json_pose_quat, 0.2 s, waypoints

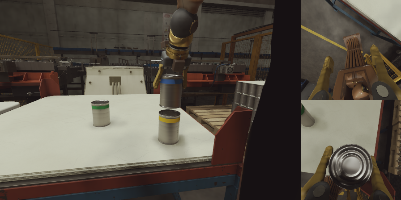R 393 -539 241, 36 -39 -85, -72 -69 1, 92. L 428 -45 376, 0 0 -100, 0 -100 0, 100. Camera 148 -75 308, 57 -79 -24, -81 -59 1
{"right": {"position": [0.393, -0.539, 0.241], "rotation": [0.115, 0.884, -0.377, 0.253], "gripper": 0.092}, "left": {"position": [0.428, -0.045, 0.376], "rotation": [0.002, -1.000, 0.000, 0.001], "gripper": 0.100}}

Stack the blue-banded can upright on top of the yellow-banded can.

{"right": {"position": [0.388, -0.534, 0.217], "rotation": [0.110, 0.884, -0.378, 0.251], "gripper": 0.083}, "left": {"position": [0.429, -0.046, 0.376], "rotation": [0.002, -1.000, 0.000, 0.000]}}
